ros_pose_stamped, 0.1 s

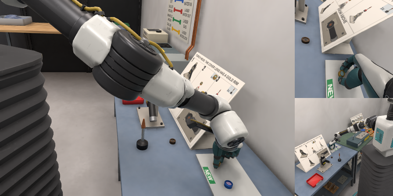R 278 -677 23, 2 0 -100, 99 -14 2, 19, tips 15 29 124, 24 63 125, 6 63 126, -10 40 66, -21 39 60. Base. Camera -329 -638 507, 84 31 -43, 37 -93 6
pose: {position: {x: 0.2778, y: -0.6768, z: 0.0233}, orientation: {x: 0.755, y: 0.656, z: 0.008, w: 0.008}}
gripper: {position: 0.0192}
thumb: {thumb_x: 0.0153, thumb_y: 0.0290, thumb_z: 0.1243}
index: {index_x: 0.0239, index_y: 0.0633, index_z: 0.1255}
middle: {middle_x: 0.0062, middle_y: 0.0632, middle_z: 0.1255}
ring: {ring_x: -0.0098, ring_y: 0.0398, ring_z: 0.0658}
little: {little_x: -0.0210, little_y: 0.0386, little_z: 0.0596}
base: {forward: 0.0000, left: 0.0000, turn_left: 0.000}

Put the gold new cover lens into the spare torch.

pose: {position: {x: 0.2780, y: -0.6767, z: 0.0229}, orientation: {x: 0.755, y: 0.656, z: 0.009, w: 0.009}}
gripper: {position: 0.0046}
thumb: {thumb_x: 0.0153, thumb_y: 0.0289, thumb_z: 0.1238}
index: {index_x: 0.0233, index_y: 0.0623, index_z: 0.1252}
middle: {middle_x: 0.0064, middle_y: 0.0615, middle_z: 0.1255}
ring: {ring_x: -0.0098, ring_y: 0.0397, ring_z: 0.0658}
little: {little_x: -0.0208, little_y: 0.0385, little_z: 0.0596}
base: {forward: -0.0001, left: 0.0000, turn_left: 0.000}
